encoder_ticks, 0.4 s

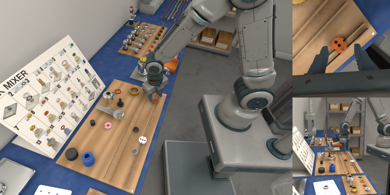R joints 8 25 -6 128 -9 34 50, 405 -107 40, -14 -10 -99, -82 -55 17, 48. Torso joints 531. Camera 499 431 641, -6 -66 -75, -100 -1 9
2137,2329,1983,3506,1950,2440,2620,48,531

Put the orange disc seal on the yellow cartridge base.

2137,2354,1982,3505,1950,2415,2621,48,531
